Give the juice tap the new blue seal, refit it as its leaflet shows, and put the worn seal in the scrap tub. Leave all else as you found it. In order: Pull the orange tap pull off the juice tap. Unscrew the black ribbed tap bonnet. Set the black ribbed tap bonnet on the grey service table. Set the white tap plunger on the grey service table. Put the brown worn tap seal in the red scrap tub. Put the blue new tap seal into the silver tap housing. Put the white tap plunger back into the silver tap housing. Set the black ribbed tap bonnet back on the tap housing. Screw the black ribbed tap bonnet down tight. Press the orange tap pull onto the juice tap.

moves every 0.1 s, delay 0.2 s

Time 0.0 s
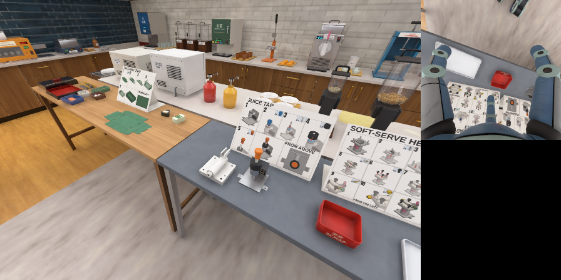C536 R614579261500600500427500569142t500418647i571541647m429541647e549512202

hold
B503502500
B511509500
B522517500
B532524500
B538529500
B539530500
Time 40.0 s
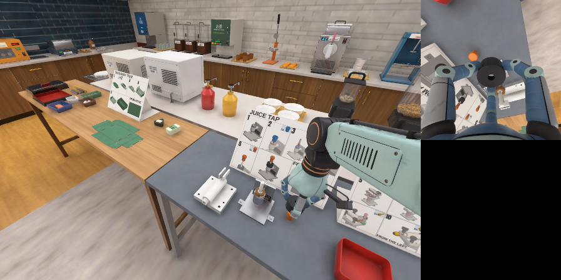C536 R565618320499600501401499516042t500471646i526515646m477515646e552527239

R522552479500541499500
R514549487500542499500
R507540494500539500500
R502528498500530500500
R501518500500520500500
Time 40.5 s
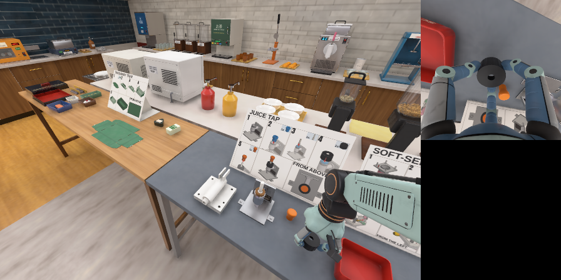C536 R576644310500600500440500580042t500471646i526514646m477515646e558531241

R500510500500510500500
R500504500i473485485m525486487
hold
hold
R500500500
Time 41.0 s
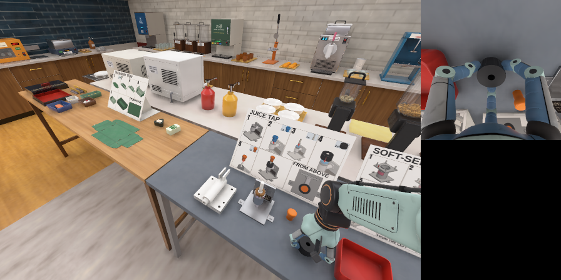C536 R576649310500600500457500590042t500471646i526515646m476515646e559533244

hold
Rt500515495i479487490m519490491
R500501500t500505499i492495498m507496498
R500502500t500499500i501500500m499500500
R500502500t500497500i502502500m497502500
R500501500t500495500i504503500m496503500
R500493500t500493500i505503500m493504500
R500481500t500495500
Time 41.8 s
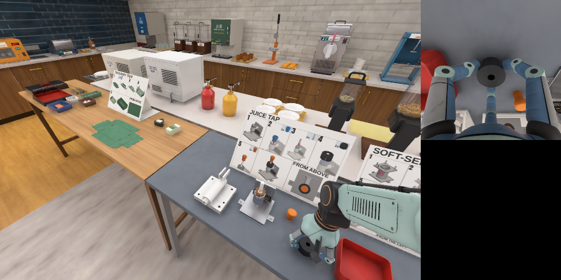C536 R576650310500600500456500590049t500467646i529517646m473516646e559533244

R499468500m496501500
R497459501
R490451509
R481447519
R473451527
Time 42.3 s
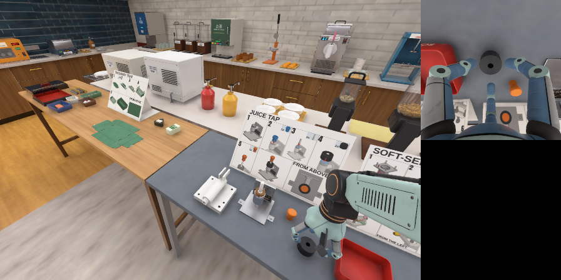C536 R575635311500600501456499590059t500462646i533519646m468519646e556527237

R469460530
R467462533
R466462535
R464466537
R462473539
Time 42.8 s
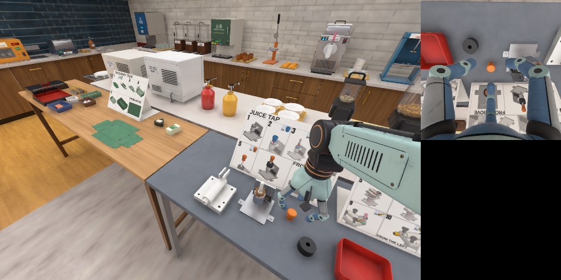C536 R558608328500600500456500590059t500462646i533519646m468519646e549529242

R466496536
R472520530
R484535516500500500500
R494538505
R500529500
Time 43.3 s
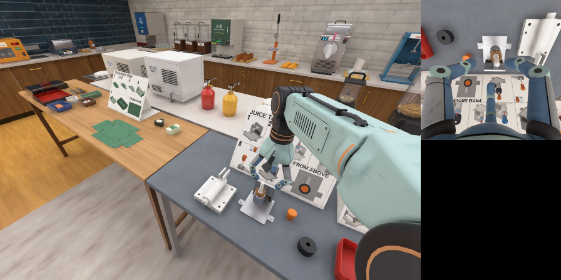C536 R542607343500600500456500590059t500462646i533519646m468519646e542541257

R501519500
R500511500
R499506500
R500502500
hold
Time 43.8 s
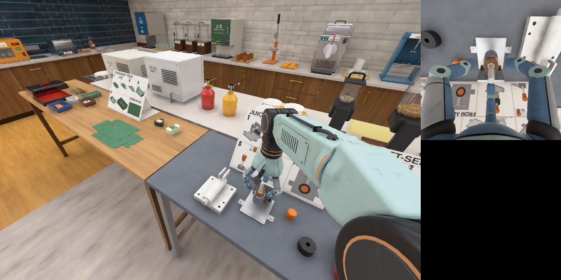C536 R542619343500600500456500590059t500462646i533519646m468519646e543542258

hold
hold
R500501501t500511500i490494500m509495500
R500502501
Rt500511500i490494500m509494500
Rt500511500i489494500m509494500
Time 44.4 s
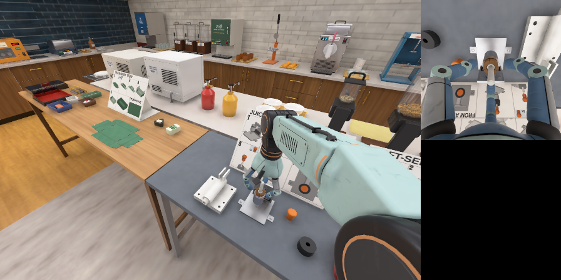C536 R542619344500600500456500590042t500472646i525514647m475515646e543543258

Rt500511500i490494500m509495500
Rt500511500i489494500m510495500
Rt500510500i490495499m510495500
R500499499t500504500i495497499m506497500
R500495499t500504500i496498500m504498500
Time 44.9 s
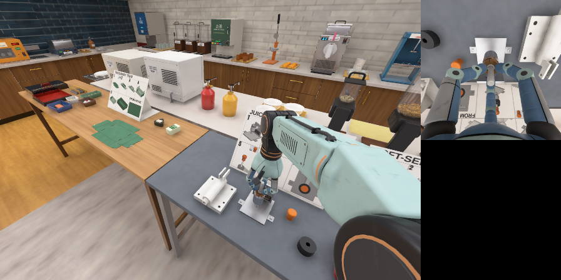C536 R542619344500600500456500590011t500487646i511507647m487508647e543543258

R500488500t500501499i498499499m501499499
R500477500t500504498i494497497m505497497
R502470496t500507496i490494494m510494494
R506473484t500508496i490494494
R512482470
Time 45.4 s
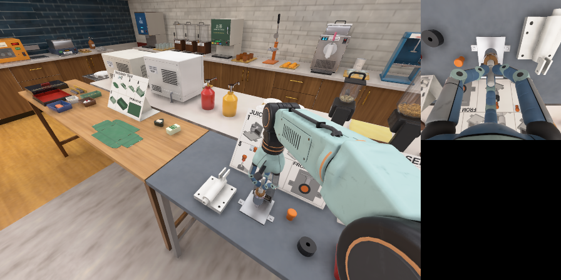C536 R542610343500600500456500590007t500488646i509506646m489506646e543541256

R516496456
R518510450
R515530454
R511545465
R506548480
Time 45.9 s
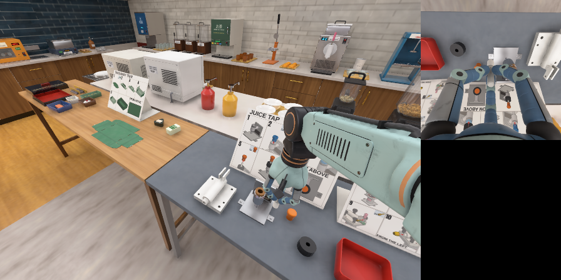C536 R550613321500600501456499590007t500489646i509505646m489506646e547526238

R502544491
R500540497
R500537499
R500528500
R500518500
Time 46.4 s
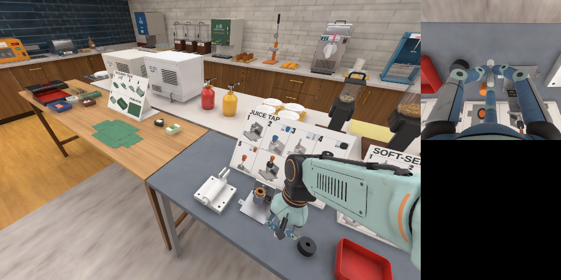C536 R552636315500600500456500590007t500489646i509505646m489506646e549528241

R500510500
R500504500
hold
R500500500
hold
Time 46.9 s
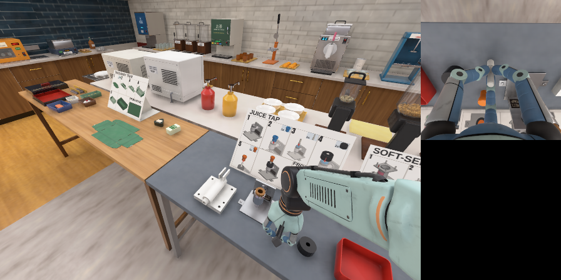C536 R552641315500600500456500590007t500489646i509505646m489506646e549530243

hold
R500502500t500503499i495497498m505498498
R500503500t500499500i499500500m501500500
R500503500t500498500i502501500m498501500
Rt500496500i504502500m496502500
Rt500489500i511506500m490506500
R500499501t500479500i519511500m482511500
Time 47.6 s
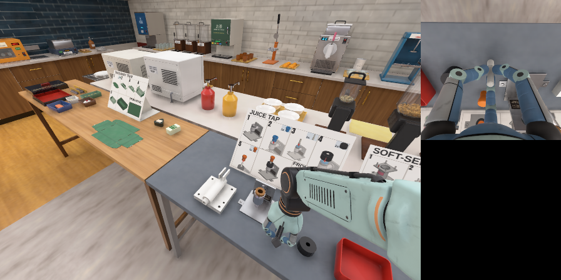C536 R552642315500600500456500590011t500486646i511506646m487507646e549530244

R500491500t500483500m485509500
R500481500
R500468500
R499459500t500499501
R499457501
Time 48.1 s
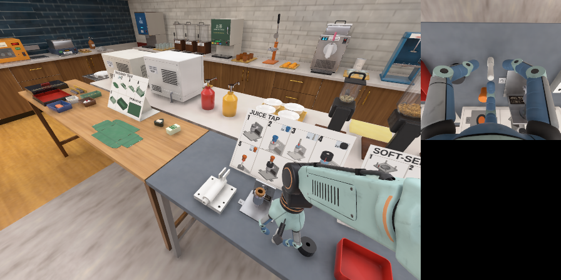C536 R552634315500600500456500590051t500467646i529517646m471517646e549528240

R498459506
R493469523m500500501
R486479541
R481490555
R481500557
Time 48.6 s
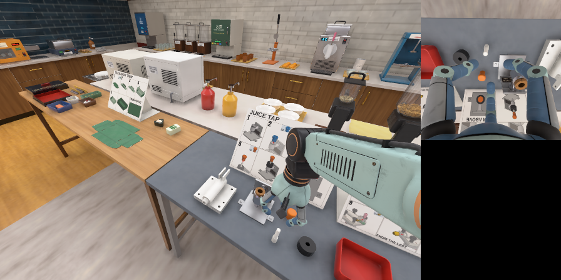C536 R548615325500600500456500590052t500466647i530517646m470517647e546528242

R486514543
R492524525
R496523511
R498516503
R499509500
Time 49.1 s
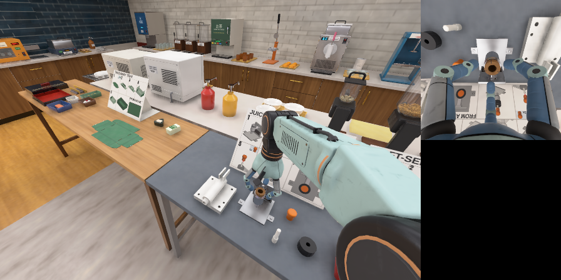C536 R542622344500600500456500590052t500466647i530517646m470517647e543543258

R500505500
R500502500
hold
hold
Rt500513500i491494501m511494500
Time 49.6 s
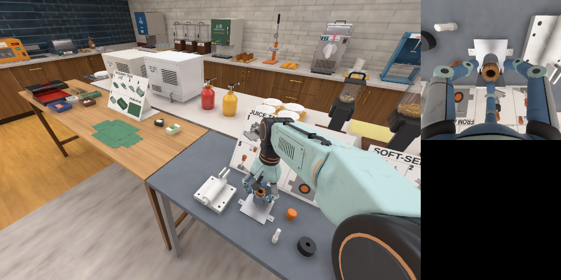C536 R542624344500600500456500590052t500466647i530517646m470517647e543543259

R500501500
Rt500506499i490494500m510494499
Rt500502499m505497499
Rt500505498i497498498m504497498
Rt500509497i493496496m509494495
Rt500510497i491495496m511494495
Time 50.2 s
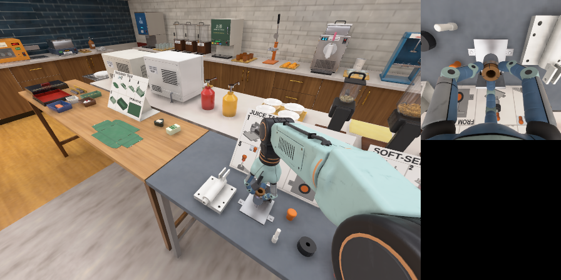C536 R542625344500600500456500590032t500476647i521512647m479512647e543544259

hold
Ri492496497
hold
hold
hold
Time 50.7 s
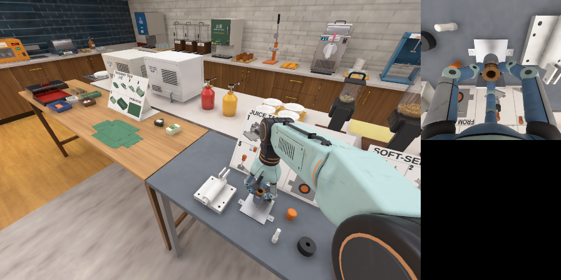C536 R542624344500600500456500590029t500478646i520511646m480512646e543543259

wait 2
R500497500
R500492500
R500482500
R502469499
R513469489
R532482475
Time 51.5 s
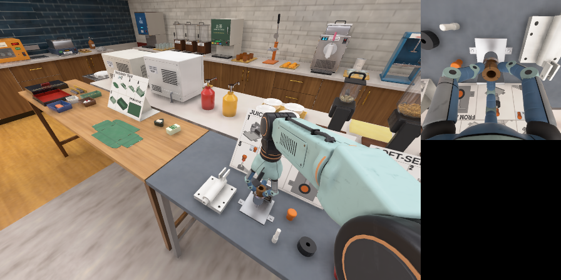C536 R542617343500600500456500590029t500479646i520511646m480512646e543542257

R547495465
R552505461t500508497i490496496m511494495
R552509460t500509496i489496495m513493494
R551509461t500510496i488495495m514492494
R551509461t500511495i487494494m515492493
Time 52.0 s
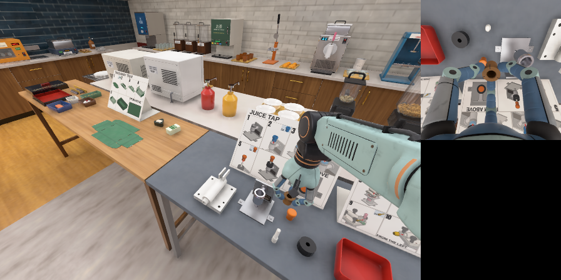C536 R568615324500600501456499590029t500479646i519512646m480512646e552530242

R551510460
R550510460
R551510460t500510496m514492494
R547510464
R542513470
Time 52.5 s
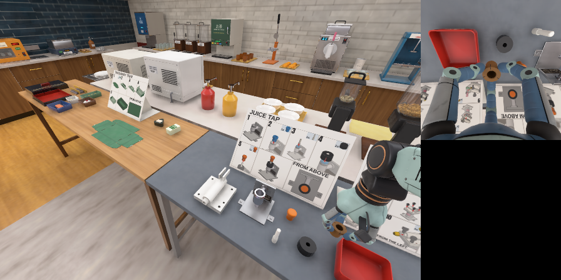C536 R596620302499600501456499590029t500479646i519512646m480513646e560525231

R531515478m515491493
R519516486
R509515493t500508497i490495496m513493494
R503512498t500507498i492496497m511494496
R501507500
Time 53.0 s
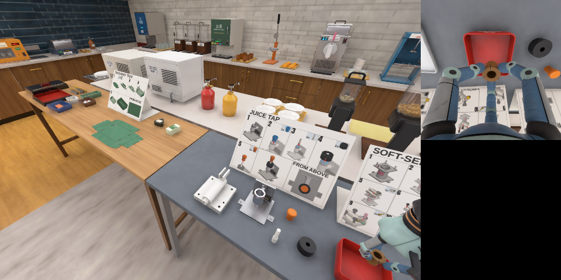C536 R608628294500600500456500590029t500479646i519512646m480513647e566526229

Rt500507497
hold
hold
R499509500t500506497i493496497m511495495
R500519499
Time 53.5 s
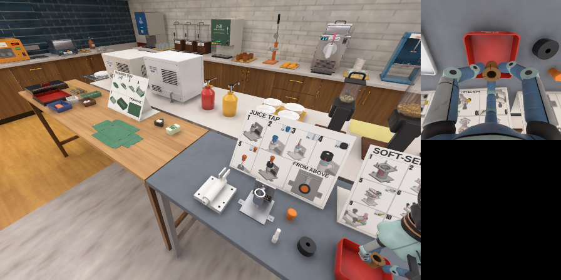C536 R608630294500600500456500590029t500479646i519512646m480513647e566526229

R500523499i492496497m511494495
R499523500t500507497
R499520500i491496496
R500515500
R500510500
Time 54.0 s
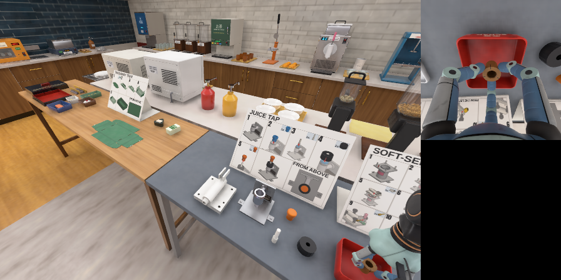C536 R608641293500600500456500590029t500479646i520512646m480513647e569529233

R500505500
hold
R500501500
hold
hold
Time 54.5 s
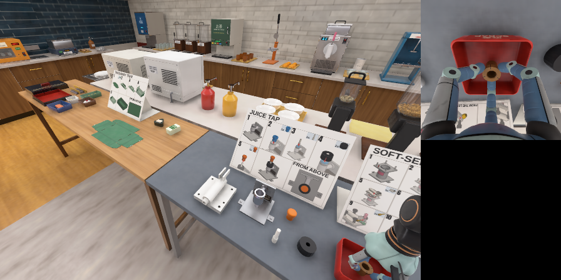C536 R608643294500600500456500590029t500479646i520512646m480513647e569530234

R500501500t500505498i493497498m508495497
Rt500502499i498499499m503498499
R500501500t500499500i501501500m499501500
R500499500t500497500i503502500m497502500
R500491500t500495500i504502500m496502500
R501482499t500488500i509505500m491504499
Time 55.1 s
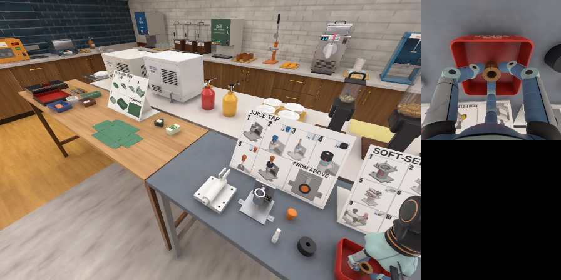C536 R608644294500600500456500590033t500477646i521513646m478514647e569530234

R509474495t500490500i507503500m493503499
R520472488m495502500
R535480477
R547490468
R553496465m500499500
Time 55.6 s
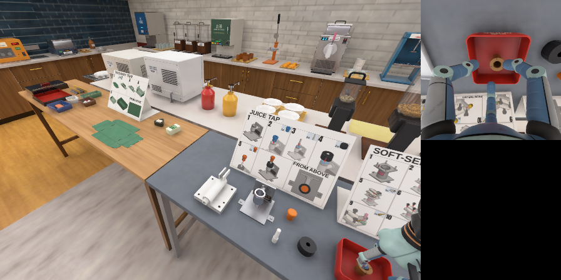C536 R614633290500600500456500590051t500466646i529517646m471518646e569527228

R554498465t500500501
R553498466
R554499466
R555499466
R553500466
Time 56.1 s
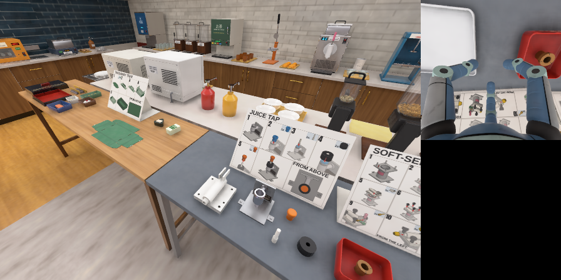C536 R643630271499600500456499590052t500466647i529517646m470517647e581531224

R552499466
R552499466
R551498467
R550499468
R544505473
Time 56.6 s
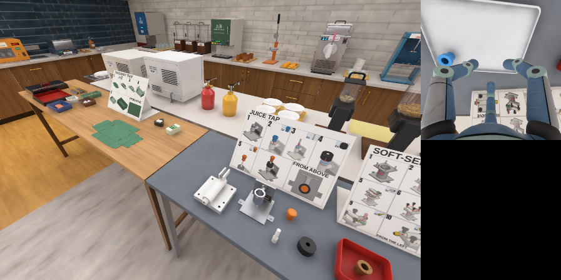C536 R672630253499600500456499590052t500466647i529517646m471517647e598542219

R533511479
R520514487
R509515494
R503511498
R501506500
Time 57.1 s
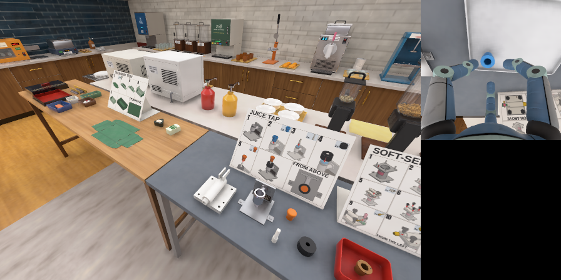C536 R690634242499600500456500590052t500466647i529517646m471517647e609554216

hold
hold
hold
R499507499
R498515498
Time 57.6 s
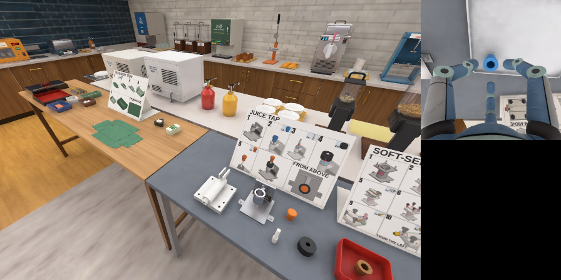C536 R690636241500600500456500590052t500466647i529517646m471517647e609555216

R499516499
R500513499
R501509500
hold
R500501500
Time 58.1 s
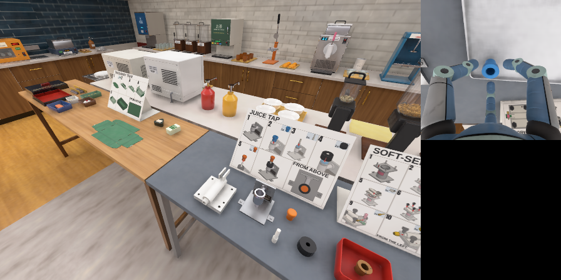C536 R690643241500600500456500590052t500466647i529517646m471517647e610556216

hold
hold
hold
Rt500513500i490495500m510494500
R500500499
Rt500511499i490494500m511494500
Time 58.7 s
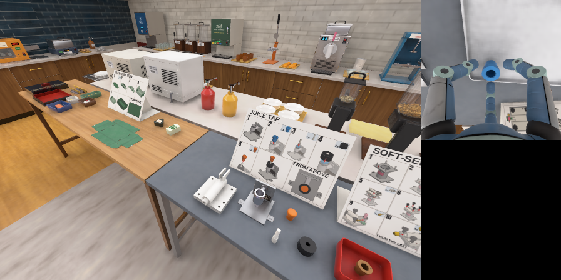C536 R690643241500600500456500590048t500468647i528516646m472516647e610556216

Ri496497500m505497500
Ri499499499m502499499
Rt500506498i494497497m506496497
Rt500510496i489494495m512493494
Rt500512495i486492494m514492493
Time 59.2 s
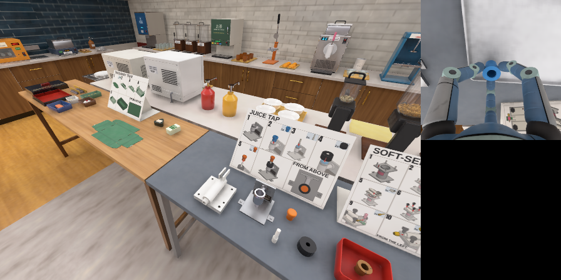C536 R690643240500600500456500590030t500479647i520512646m480511647e610556216

Ri487492494
hold
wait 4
R499495500
R499486500
R493479505
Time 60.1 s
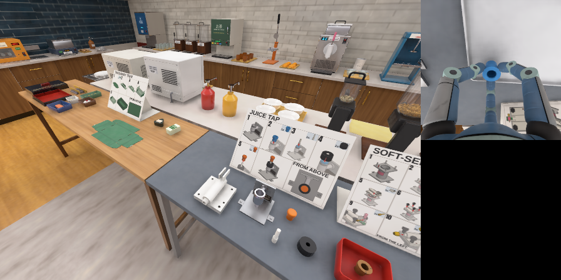C536 R690643240500600500456500590028t500479646i520512646m480511646e610556216

R483477512
R469479523
R457485532
R450489537
R448489538
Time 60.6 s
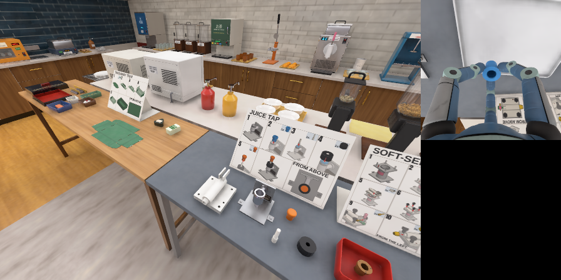C536 R677633249500600500456500590028t500479646i519512646m480511646e600544219

R449490537
R449491537
R448492536
R449492534
R448491534
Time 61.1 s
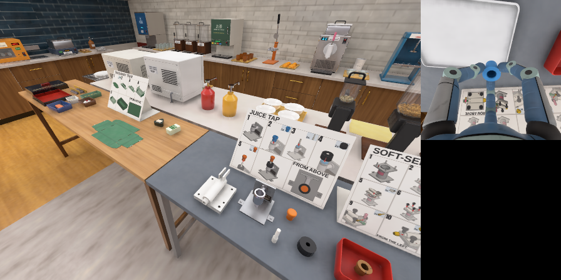C536 R652628268501600500456500590028t500480646i520512646m480511646e582532224

R447490535
R448489535
R449489536
R450491536
R449492537
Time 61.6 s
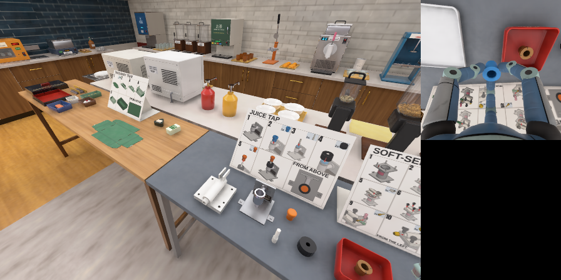C536 R623623286501600500456501590028t500480646i520512646m480511646e569526227

R449493537
R450493539
R450492539
R449491539
R449491537
